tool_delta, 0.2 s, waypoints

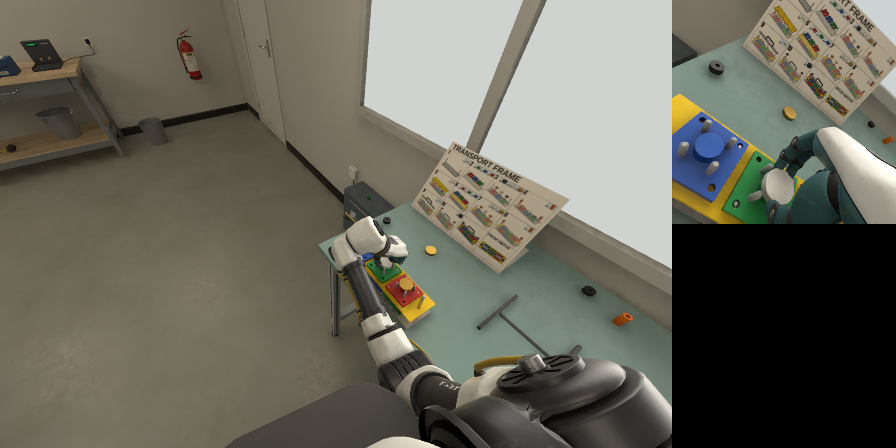R 152 637 470, 0 100 0, 85 0 53, 32, tips 16 25 124, 24 72 125, 7 72 125, -10 43 56, -22 42 51. Base. Head -22 45. Camera 1558, 0 71 71, 100 0 0

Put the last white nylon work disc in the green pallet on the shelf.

R500500502500500500486t501506498i499496499m500496499r500500500l500500500 B500500500
